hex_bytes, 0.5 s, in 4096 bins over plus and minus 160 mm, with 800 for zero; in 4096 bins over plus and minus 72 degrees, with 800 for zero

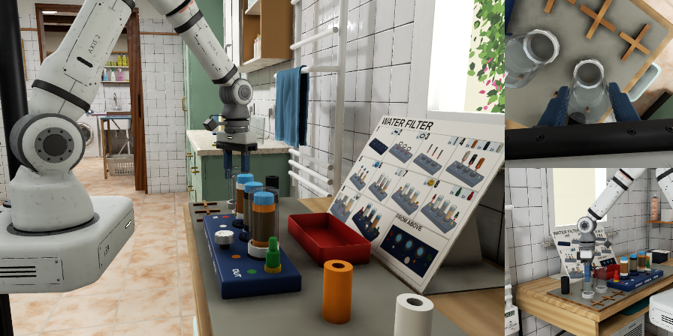R -43 209 1033, 0 100 0, -74 0 67, 51. Base. Camera 309, 0 18 98, 100 0 0

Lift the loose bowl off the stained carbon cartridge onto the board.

8018008008027FA802661800800800
